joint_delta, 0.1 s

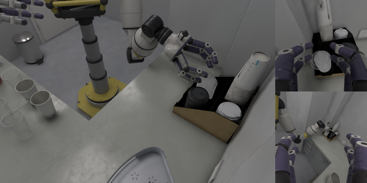R joints 56 44 -24 119 116 -67 45, 567 -116 425, 4 96 -27, 92 7 37, 202, tips 29 -117 235, 29 116 235, -29 116 235, -29 -116 235. L joints 28 -1 9 121 -39 -84 94, 773 652 181, 62 69 -37, 67 -72 -20, 66, tips 29 48 234, 29 -44 233, -29 -54 234, -29 53 234. Torso joints 620. Camera 1418 259 813, -65 6 -76, 11 99 -2

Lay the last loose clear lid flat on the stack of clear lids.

R500500500500500500499500 L504512507476514518510501t500500500i500500500m500510499r500490499
